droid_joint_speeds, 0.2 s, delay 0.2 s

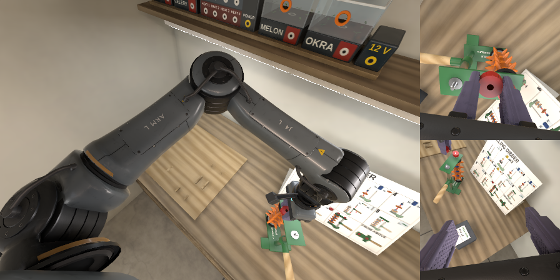R joints 144 64 -131 81 -65 54 -150, 543 -398 553, 30 66 -69, 94 -10 32, 94. L joints 105 16 -114 94 -70 14 127, 493 69 261, 0 1 -100, 64 77 0, 30. Torso joints 674. Base. Camera 200 63 840, 32 52 -79, 85 -53 0

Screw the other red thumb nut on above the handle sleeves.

[0.00, -0.01, 0.00, -0.01, 0.00, 0.01, -0.01, 0.00, -0.09, -0.23, 0.02, -0.23, -0.01, 0.00, 0.07, 0.81, -0.001, 0.000, 0.000, 0.00]
